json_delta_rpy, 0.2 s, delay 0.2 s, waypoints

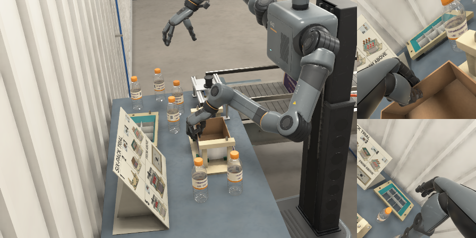R 475 -223 1221, 0 0 -100, 100 0 0, 96, tips 17 -13 122, 29 106 123, 6 107 125, -18 107 121. L 484 -3 881, -1 -2 -100, -98 17 1, 0, tips 17 -41 123, 24 -54 125, 6 -54 124, -14 -43 56. Base. Camera 864 1546 1877, -17 -85 -50, -97 24 -8

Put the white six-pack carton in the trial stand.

{"right": {"position": {"x": 0.3, "y": 0.3, "z": 0.7}, "rotation": {"roll": -0.1, "pitch": 0.2, "yaw": -0.1}}, "left": {"position": {"x": 0.3, "y": -0.4, "z": -3.3}, "thumb": {"thumb_x": 3.0, "thumb_y": -15.0, "thumb_z": -6.0}, "index": {"index_x": -1.0, "index_y": 9.0, "index_z": -4.0}, "middle": {"middle_x": 0.0, "middle_y": 6.0, "middle_z": -3.0}, "ring": {"ring_x": 0.1, "ring_y": 0.0, "ring_z": -0.1}}, "base": {"forward": 0.1, "left": 0.0, "turn_left": 0.0}}
